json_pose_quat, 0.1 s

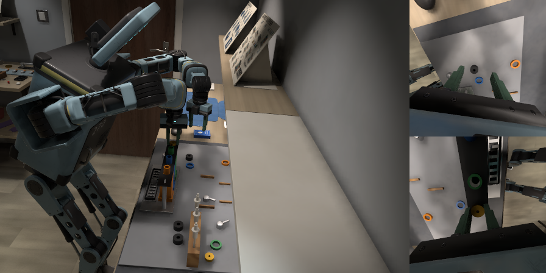R 364 97 159, 0 0 -100, -95 -32 0, 28. L 430 273 161, 0 0 -100, 97 -26 0, 60. Base. Camera 692 -1065 831, -15 87 -47, 97 21 8
{"right": {"position": [0.364, 0.097, 0.159], "rotation": [0.000, -0.813, 0.582, -0.002], "gripper": 0.028}, "left": {"position": [0.430, 0.273, 0.161], "rotation": [0.001, 0.793, 0.609, -0.002], "gripper": 0.060}, "base": [0.000, 0.000, 0.000]}

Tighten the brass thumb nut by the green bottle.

{"right": {"position": [0.364, 0.097, 0.160], "gripper": 0.039}}
